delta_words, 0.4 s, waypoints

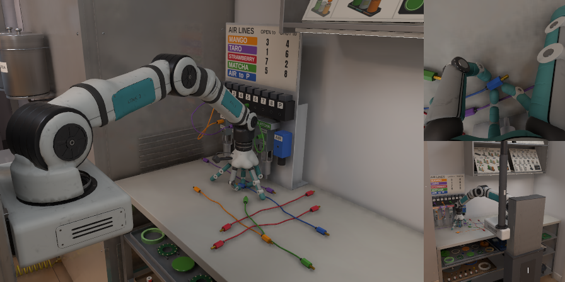R 109 595 1241, 0 100 0, 67 0 74, 27, tips 0 -22 133, 113 -37 129, 13 17 132, -13 17 133, -113 -37 129. Base. Camera 594, 0 32 95, 100 0 0

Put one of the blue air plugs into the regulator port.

R right 0 ccw 1 close 12t500507500i500500500m496495500r504495500l500500499 B500500500
